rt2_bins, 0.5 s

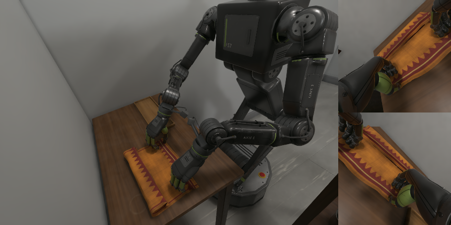R 533 21 15, 0 0 -100, 98 19 0, 27, tips 14 26 124, 21 68 125, 4 68 125, -12 68 122, -28 70 109. L 528 219 15, 0 0 -100, -100 8 0, 26, tips 15 -26 124, 21 -67 125, 4 -68 125, -12 -68 122, -28 -71 109. Base. Camera 652 504 549, -29 -75 -60, -88 45 -14

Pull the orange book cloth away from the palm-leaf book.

0 128 128 127 128 128 128 198 129 132 128 128 124 127 128 123 127 128 124 128 129 124 128 128 128 125 128 128 128 195 128 125 128 128 132 128 128 132 128 128 132 128 128 132 128 128 128 128
